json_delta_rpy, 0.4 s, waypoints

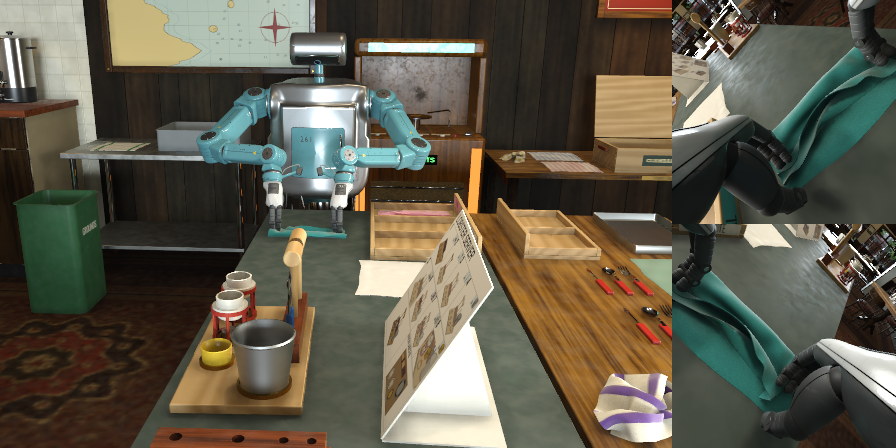R 533 -99 22, -17 -1 -99, 98 5 -17, 36, tips 15 21 124, 21 71 125, 4 73 125. L 531 97 21, -17 1 -99, -98 5 17, 36, tips 15 -21 124, 20 -71 125, 4 -73 126. Base. Camera 2459 190 601, -96 -5 -28, -5 100 1

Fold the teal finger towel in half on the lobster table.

{"right": {"position": {"x": -7.2, "y": 0.1, "z": -2.0}, "rotation": {"roll": 0.0, "pitch": 0.3, "yaw": 0.0}, "grip": 0.37, "thumb": {"thumb_x": 0.0, "thumb_y": -0.7, "thumb_z": -0.7}, "index": {"index_x": 0.0, "index_y": 0.4, "index_z": 1.3}, "middle": {"middle_x": 0.3, "middle_y": 0.2, "middle_z": -0.1}}, "left": {"position": {"x": -9.3, "y": 0.3, "z": -1.2}, "rotation": {"roll": 0.1, "pitch": 0.3, "yaw": 0.0}, "grip": 0.37, "thumb": {"thumb_x": 0.0, "thumb_y": 0.1, "thumb_z": 0.4}, "index": {"index_x": 1.0, "index_y": -0.1, "index_z": 0.0}, "middle": {"middle_x": 0.0, "middle_y": 0.1, "middle_z": 0.0}}, "base": {"forward": 0.0, "left": -0.6, "turn_left": 0.0}}
